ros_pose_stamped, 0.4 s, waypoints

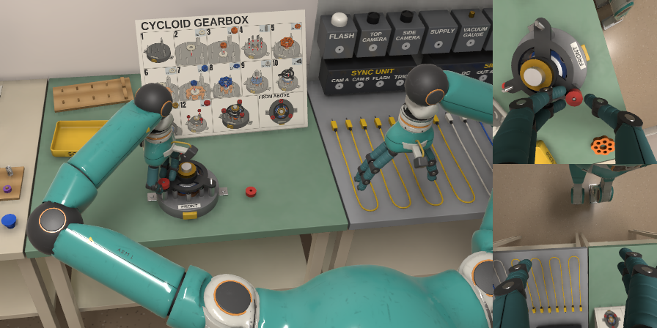R 346 -136 205, 0 0 -100, 0 100 0, 126, tips 0 -75 146, 12 74 147, -12 74 147. L 488 328 89, 3 -2 -100, -89 45 -3, 27, tips 0 23 146, 12 -21 146, -12 -21 147. Base. Camera -418 302 1081, 68 -12 -72, -13 -99 4
right_pose: {position: {x: 0.3461, y: -0.1359, z: 0.2054}, orientation: {x: 0.000, y: -1.000, z: 0.000, w: 0.000}}
right_gripper: {position: 0.1261}
right_thumb: {thumb_x: 0.0000, thumb_y: -0.0749, thumb_z: 0.1456}
right_index: {index_x: 0.0115, index_y: 0.0736, index_z: 0.1467}
right_middle: {middle_x: -0.0115, middle_y: 0.0736, middle_z: 0.1467}
left_pose: {position: {x: 0.4883, y: 0.3280, z: 0.0893}, orientation: {x: -0.525, y: 0.851, z: -0.015, w: 0.008}}
left_gripper: {position: 0.0265}
left_thumb: {thumb_x: 0.0000, thumb_y: 0.0226, thumb_z: 0.1456}
left_index: {index_x: 0.0115, index_y: -0.0211, index_z: 0.1464}
left_middle: {middle_x: -0.0115, middle_y: -0.0210, middle_z: 0.1468}
base: {forward: 0.0000, left: 0.0000, turn_left: 0.000}

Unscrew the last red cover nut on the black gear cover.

left_pose: {position: {x: 0.4881, y: 0.3282, z: 0.0891}, orientation: {x: -0.532, y: 0.847, z: -0.015, w: 0.009}}
left_gripper: {position: 0.0182}
left_thumb: {thumb_x: 0.0000, thumb_y: 0.0176, thumb_z: 0.1456}
left_index: {index_x: 0.0115, index_y: -0.0171, index_z: 0.1464}
left_middle: {middle_x: -0.0115, middle_y: -0.0160, middle_z: 0.1468}
